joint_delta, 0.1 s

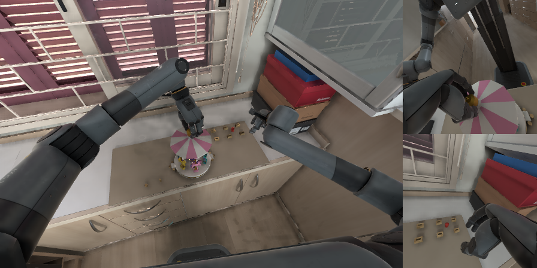R joints 12 61 -33 113 21 -61 90, 582 -298 184, 17 26 -95, 84 -54 0, 34, tips 16 22 124, 26 72 125, 6 72 124, -13 40 66. L joints 64 22 -50 71 99 -100 -88, 538 -15 243, 0 -1 -100, 82 57 0, 24, tips 17 -26 123, 25 -67 124, 6 -66 124, -13 -40 67. Torso joints 732. Base. Camera 126 -11 731, 63 -7 -78, -12 -99 0

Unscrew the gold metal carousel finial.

R500500500500501500500501t500500500i500500500m500500500r500500500 L480520508539489536572501t500497499i500497500m500497500r500500498 B500500500
